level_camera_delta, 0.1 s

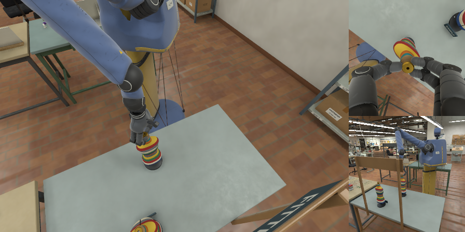R -150 731 397, 0 100 0, -42 0 -91, 15, tips 0 -20 158, 15 18 159, -15 17 159. Base. Camera 1076, -1 82 57, 100 1 0

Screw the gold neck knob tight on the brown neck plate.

R501499499500539500485t500514493i500488494m500490495 B500500500
